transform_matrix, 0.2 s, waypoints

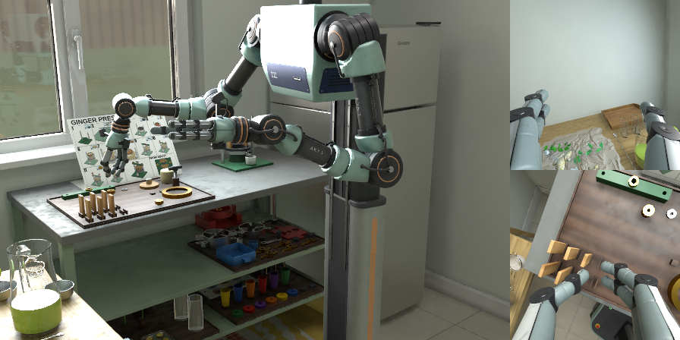R 527 -500 145, 21 -16 -96, -79 -60 -7, 16, tips 0 -17 146, 12 16 147, -12 16 147. L 548 251 418, 100 -3 9, -1 -98 -18, 126, tips 0 75 145, 12 -74 147, -12 -74 147. Base. Camera 883 1418 650, -41 -88 -26, -91 42 -1
right matrix: 0.571 -0.794 0.207 0.527 -0.781 -0.604 -0.161 -0.500 0.253 -0.069 -0.965 0.145; gripper: 0.016; thumb: 0.000 -0.017 0.146; index: 0.012 0.016 0.147; middle: -0.012 0.016 0.147
left matrix: -0.088 -0.010 0.996 0.548 -0.174 -0.984 -0.026 0.251 0.981 -0.176 0.085 0.418; gripper: 0.126; thumb: 0.000 0.075 0.145; index: 0.012 -0.074 0.147; middle: -0.012 -0.074 0.147
base: 0.000 0.000 0.000

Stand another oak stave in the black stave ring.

right matrix: 0.571 -0.794 0.208 0.527 -0.781 -0.604 -0.159 -0.501 0.252 -0.072 -0.965 0.145; gripper: 0.017
left matrix: -0.087 -0.009 0.996 0.549 -0.174 -0.984 -0.024 0.251 0.981 -0.176 0.084 0.418
base: 0.000 0.005 0.030
